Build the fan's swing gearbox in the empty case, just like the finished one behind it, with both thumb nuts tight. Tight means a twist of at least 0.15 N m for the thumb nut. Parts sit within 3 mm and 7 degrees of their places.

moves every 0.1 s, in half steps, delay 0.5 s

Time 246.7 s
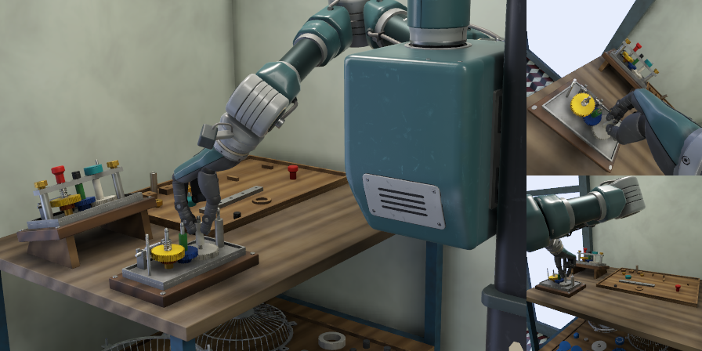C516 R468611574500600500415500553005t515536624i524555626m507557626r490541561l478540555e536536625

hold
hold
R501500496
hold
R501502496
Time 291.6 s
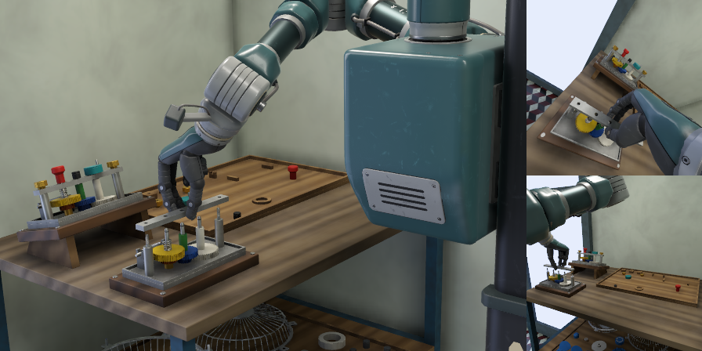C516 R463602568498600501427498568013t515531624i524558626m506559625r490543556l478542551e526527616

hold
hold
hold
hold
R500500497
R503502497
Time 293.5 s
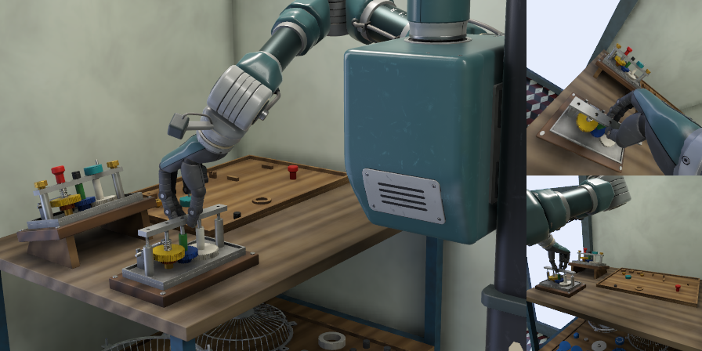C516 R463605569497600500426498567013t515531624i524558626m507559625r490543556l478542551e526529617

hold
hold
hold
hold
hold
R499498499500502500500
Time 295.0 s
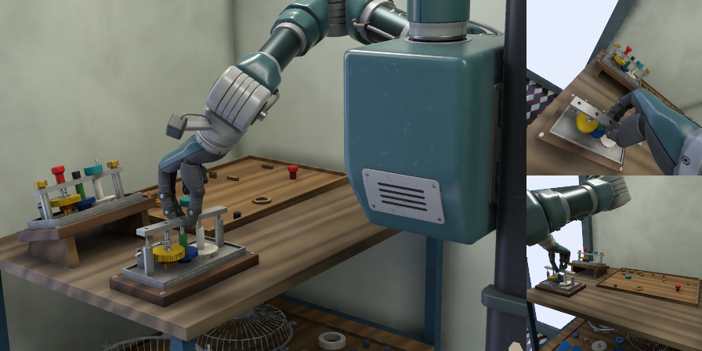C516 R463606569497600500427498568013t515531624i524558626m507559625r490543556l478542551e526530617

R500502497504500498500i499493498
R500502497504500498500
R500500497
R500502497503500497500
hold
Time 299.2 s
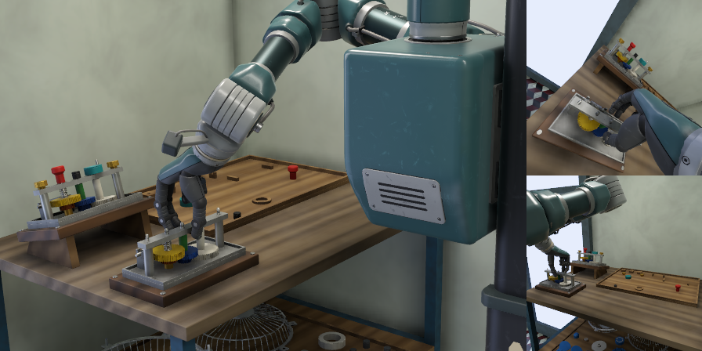C516 R463609569501600505427497568036t515521624i524572626m506572625r490541560l478540555e522531615

R500482497
R500472497
R500466497
R499462499
R500464497
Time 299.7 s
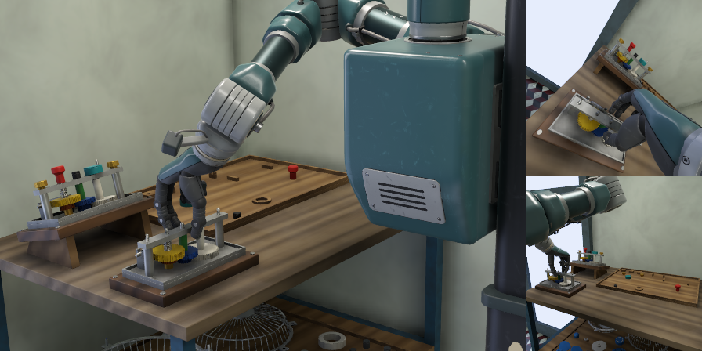C516 R463609569501600505427497568036t515522624i524573626m506572625r490540566l478539559e522531615

R500478497
R500492497i500499500
hold
hold
hold
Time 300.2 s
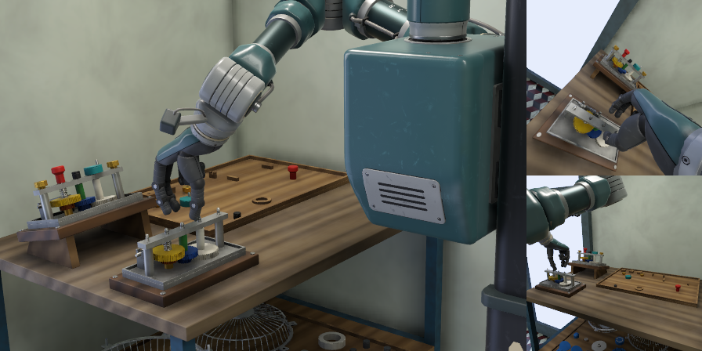C516 R463601569501600505427497568036t515522624i524573626m506572625r490540566l478539560e524527615

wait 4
Rt500499500i500502500
Rt500492501i498510501m499492496
Rt500480501i496522501m499476477
Rt500471499i494527499m499474462
Rt500474497i496523497m499482461
Rt500483497i496515496m500494472
Ri496506498m501498486
Rm501499493
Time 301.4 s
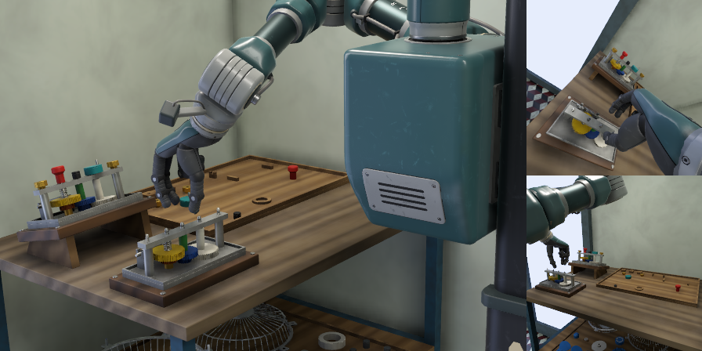C516 R463599569501600505427497568037t515520625i524575626m506571624r490540566l478539560e525525615

hold
Ri499500500
hold
hold
hold
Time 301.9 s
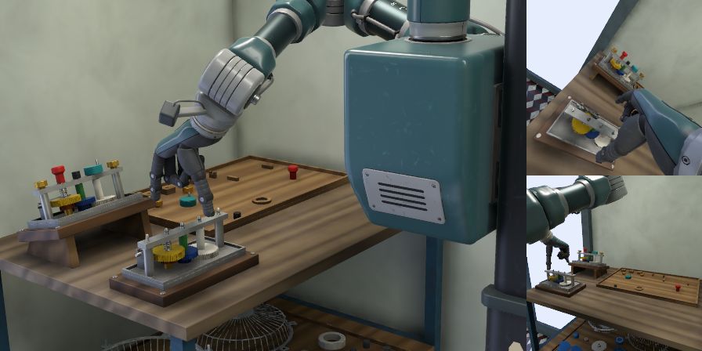C516 R463599569501600505427497568072t515488623i518605624m506544577r490540566l478539560e525525615

R502500515t500511502i500495502
R505500537t500517502i500489502
R507498562t500516501i500489501
R506496580499498499500t500512500i500488500
R507496586497498500500t500511500i500489500
R508498585499498501500t500513500i500488500
R508496585t500515500i500488500
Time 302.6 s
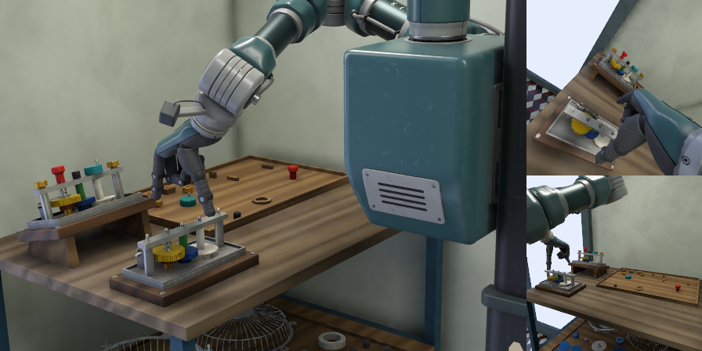C516 R463599570501600505427497568070t515489623i515605624m506543574r490540566l478539560e526525616

R507492586500498500500i500489500
R505492588t500498500i500499500
R505498588t500502499i500495499m500500499r500500499l501500499e555508517
R498504584499500501500t500499500i500498500m499500500r500501500l501500500
R488506580t500503500i500495500
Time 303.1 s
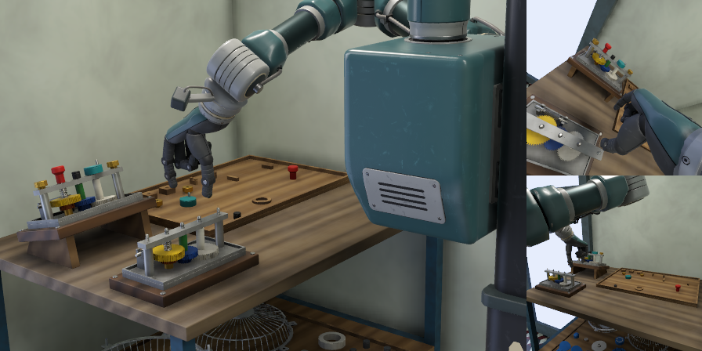C516 R464599592501600503426498567038t515512625i515585626m506543574r490540566l478539560e543527626

R478516576500498500500t500502500i500496500r500500501
R468522573500498500500t500504500r499500500
R463526569499498501500t500501500i500498500m501500500r500499500
R460526566t500502500i500498500r500500499
R454530566t500507499i500492499m500500498r500500498l500500498
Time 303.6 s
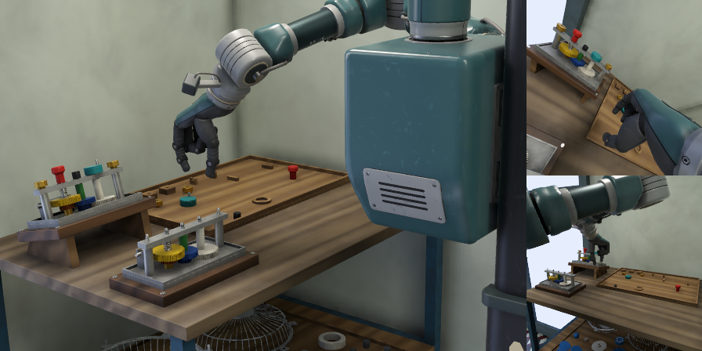C516 R465598616500600502425499566024t515520624i515575625m506543574r490540565l479539559e558530631

R450534563500500500500t500501500i500499500m500501500r500501500l500499500e454524491
R455536551t500498500m500500501r500500501l500500501
R461534538l500500501
R468532527500500503500
R471528520t500499500
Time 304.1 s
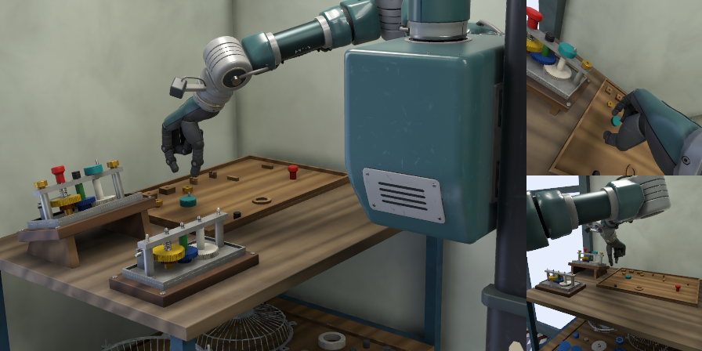C516 R457604636500600501424500565020t515523624i515572625m506543574r490540566l479539560e556536632

R479520511
R488514505
R496508502
hold
hold
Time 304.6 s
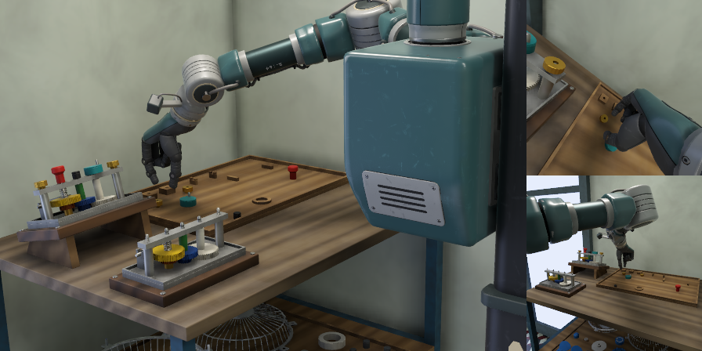C516 R446614650501600500424500565020t515522624i516571625m506543575r490540566l479539560e545543630

R500498497
hold
hold
hold
R500504497
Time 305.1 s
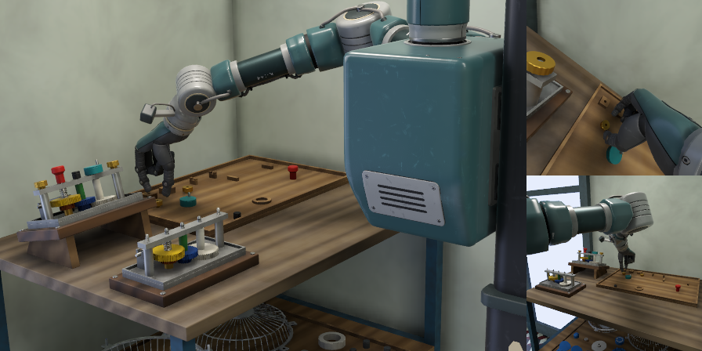C516 R442618652500600500424500565020t515522624i516571625m506543575r490540566l479539560e541546629

R500508497
R500510497
R500510497
R501510496
R501510496
R501510496
R500510497
R500508497
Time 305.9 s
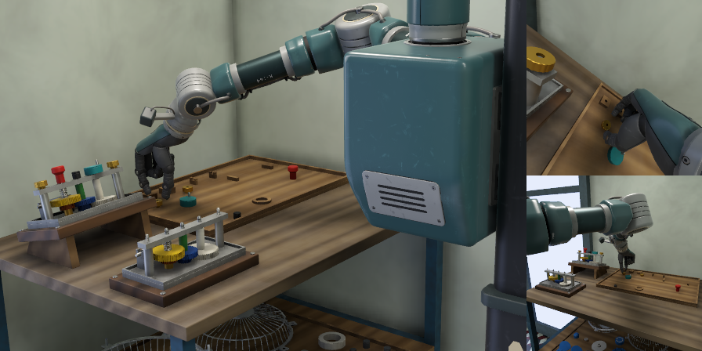C516 R442620653500600500424500565020t515522624i516571625m506543575r490540566l479539560e541547629

R501506496
hold
hold
hold
hold
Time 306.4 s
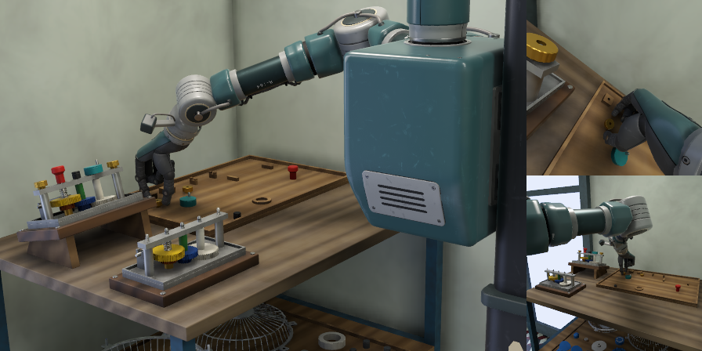C516 R442623652500600500424500565020t515522624i516571625m506543575r490540566l479539560e540548629

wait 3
R501496496t500504500i499497500
R502496494t500505500i499496500
hold
Rt500504500i500495500
Rt500503500i500495500
Rt500503500i501495500
Rt500504500i501495500
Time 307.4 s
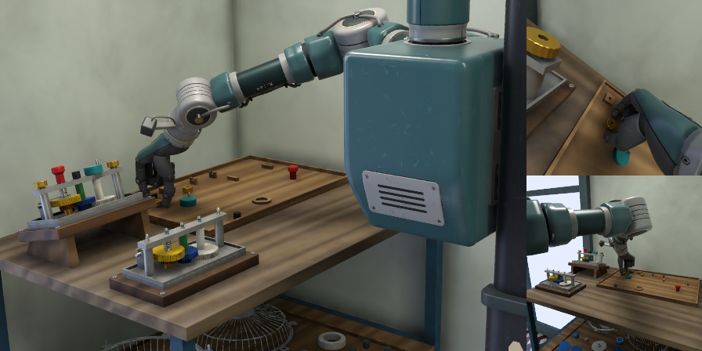C516 R442623652500600500424500565018t515524624i515570625m506543575r490540566l479539560e540549629

Ri501495500
Rt500501499i500497499m500500499
Rt501505499i501493498m500500497r500500498l500500498
Rt501506498r500500497l501500497
Rt501508498m500500497
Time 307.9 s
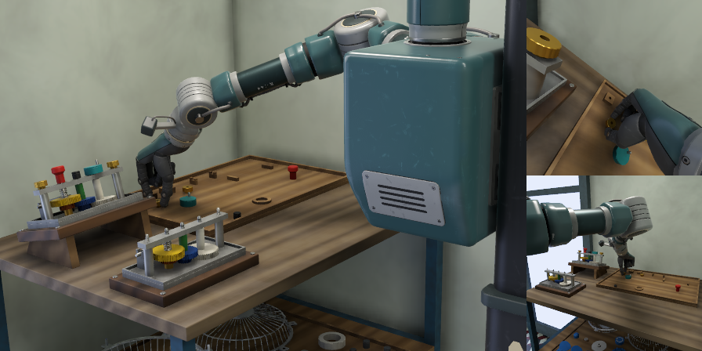C516 R442623652500600500424500565009t515529624i515564626m507543575r490540566l479539560e541548629

Ri500494498m500500497r500500497l501501497
Rm500500497r500500497
Ri501493498m500500497l500500498
R500490497m500500497r500500497l500500498
R500480497
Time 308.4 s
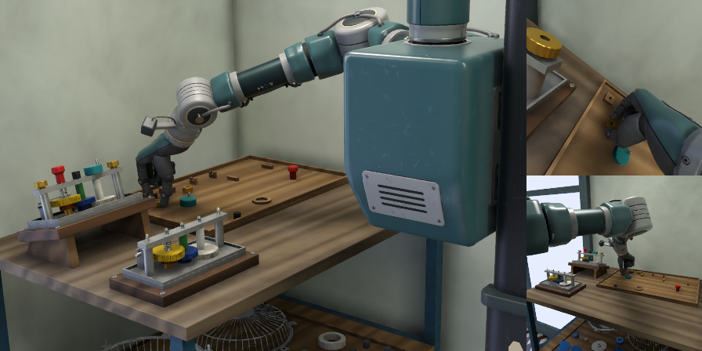C516 R442623652500600500424500565008t515530624i516561625m507543572r490540564l479539558e541548629

R501468496m500500497r500501498l500501498
R504462493
R506454487
R513452479m500501499r500501499l500501499
R523454465500498500500
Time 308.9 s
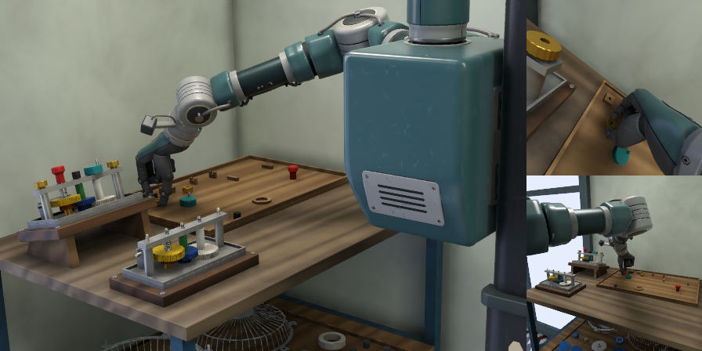C516 R442622652500600500424500565007t516530624i516562625m507544568r490540560l479540554e541548629

R531456450500496500500e532464507
R537458440501496499500
R537462434500496497500
R535464430499496499500
R530462427499496499500
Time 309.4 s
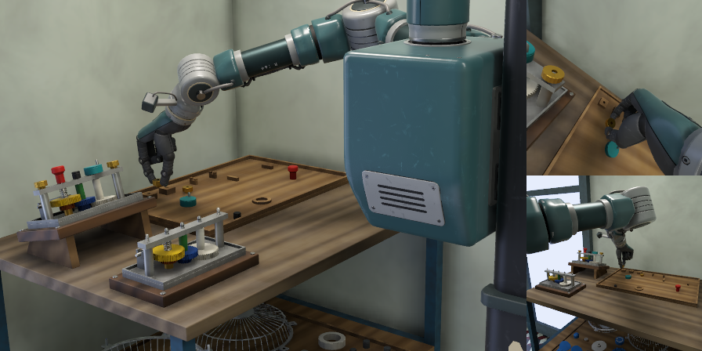C516 R444611649500600501424499565008t516530624i516562625m507544565r490541558l478541552e544543630

R519468418500496500500
R509478412500496500500
R499488411499496499500
R491494414499496499500
R486494416499496499500
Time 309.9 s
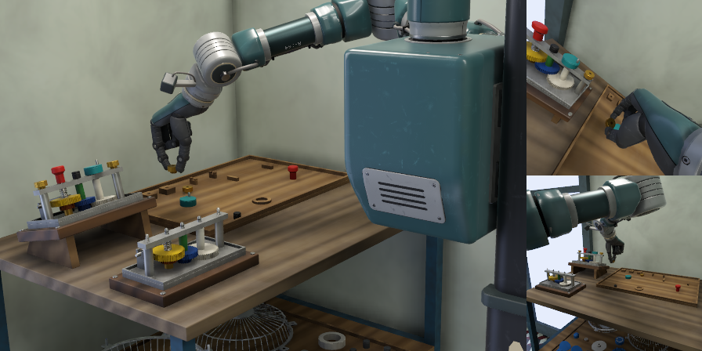C516 R454601632500600501422499562008t516530624i516562625m507544565r490541558l478541552e553534631

R488492417501496499500e458484481
R489492413500496500500
R490494408500494500500
R490496411
R492494415499496499500
